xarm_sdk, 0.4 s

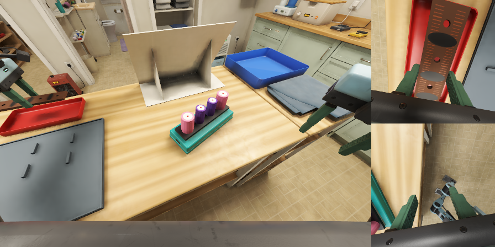R 350 -279 177, 0 0 -100, -75 -66 -1, 58. L 567 563 93, 0 0 -100, -95 -33 0, 49. Base. Head 0 51. Camera 215 0 385, 63 0 -77, 0 -100 0
right.set_servo_cartesian([350.2, -279.2, 177.2, -179.7, 0.0, -48.5])
right.set_gripper_position(451)
left.set_servo_cartesian([566.7, 563.1, 92.6, 179.9, 0.3, -71.0])
left.set_gripper_position(380)
base.move(0.0, 0.0, 0.0)
head.move(0.0, 50.7)

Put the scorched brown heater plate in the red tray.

right.set_servo_cartesian([350.2, -279.1, 177.2, -179.6, 0.0, -48.5])
left.set_servo_cartesian([568.6, 562.4, 25.5, 179.9, 0.3, -70.5])
left.set_gripper_position(305)
